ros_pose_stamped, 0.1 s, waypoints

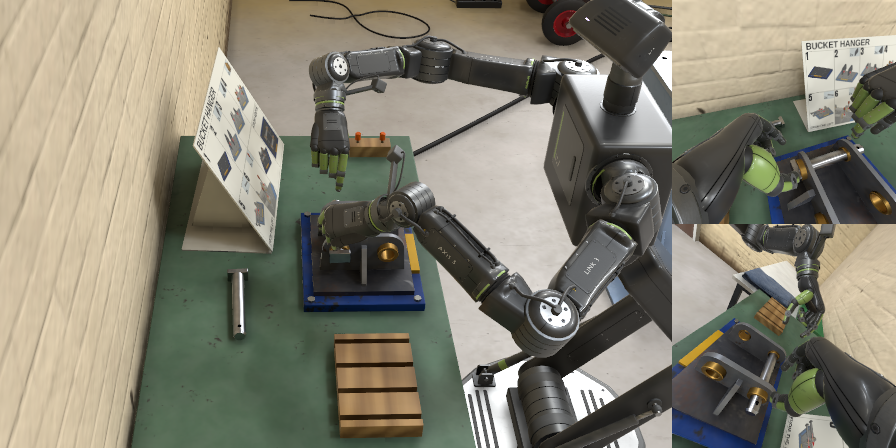R 560 -6 1020, -1 14 -99, -2 99 14, 22, tips 15 21 125, 15 73 125, 7 43 74, -10 40 66, -22 39 60. L 558 158 1019, 1 -58 -82, -100 -2 0, 29, tips 15 -16 124, 15 -77 125, 6 -43 74, -10 -40 66, -21 -39 60. Base. Camera 646 1501 2072, -4 -79 -61, -100 3 3
right_pose: {position: {x: 0.5600, y: -0.0057, z: 1.0199}, orientation: {x: 0.010, y: -0.997, z: -0.072, w: 0.006}}
right_gripper: {position: 0.0215}
right_thumb: {thumb_x: 0.0150, thumb_y: 0.0213, thumb_z: 0.1247}
right_index: {index_x: 0.0153, index_y: 0.0725, index_z: 0.1252}
right_middle: {middle_x: 0.0066, middle_y: 0.0431, middle_z: 0.0741}
right_ring: {ring_x: -0.0101, ring_y: 0.0404, ring_z: 0.0660}
right_little: {little_x: -0.0216, little_y: 0.0387, little_z: 0.0597}
left_pose: {position: {x: 0.5576, y: 0.1584, z: 1.0194}, orientation: {x: 0.680, y: -0.668, z: 0.216, w: 0.214}}
left_gripper: {position: 0.0294}
left_thumb: {thumb_x: 0.0149, thumb_y: -0.0159, thumb_z: 0.1241}
left_index: {index_x: 0.0147, index_y: -0.0774, index_z: 0.1255}
left_middle: {middle_x: 0.0060, middle_y: -0.0432, middle_z: 0.0741}
left_ring: {ring_x: -0.0098, ring_y: -0.0401, ring_z: 0.0659}
left_little: {little_x: -0.0212, little_y: -0.0389, little_z: 0.0598}
base: {forward: 0.0000, left: 0.0000, turn_left: 0.000}

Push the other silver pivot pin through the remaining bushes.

right_pose: {position: {x: 0.5616, y: -0.0065, z: 1.0188}, orientation: {x: 0.010, y: -0.997, z: -0.070, w: 0.007}}
right_gripper: {position: 0.0219}
right_thumb: {thumb_x: 0.0147, thumb_y: 0.0215, thumb_z: 0.1238}
right_index: {index_x: 0.0152, index_y: 0.0724, index_z: 0.1258}
right_middle: {middle_x: 0.0065, middle_y: 0.0431, middle_z: 0.0737}
right_ring: {ring_x: -0.0102, ring_y: 0.0405, ring_z: 0.0657}
right_little: {little_x: -0.0213, little_y: 0.0387, little_z: 0.0598}
left_pose: {position: {x: 0.5591, y: 0.1575, z: 1.0185}, orientation: {x: 0.678, y: -0.669, z: 0.216, w: 0.213}}
left_gripper: {position: 0.0296}
left_thumb: {thumb_x: 0.0145, thumb_y: -0.0155, thumb_z: 0.1241}
left_index: {index_x: 0.0147, index_y: -0.0771, index_z: 0.1254}
left_middle: {middle_x: 0.0060, middle_y: -0.0432, middle_z: 0.0734}
left_ring: {ring_x: -0.0099, ring_y: -0.0402, ring_z: 0.0659}
left_little: {little_x: -0.0210, little_y: -0.0388, little_z: 0.0598}
base: {forward: 0.0510, left: -0.0024, turn_left: 0.167}
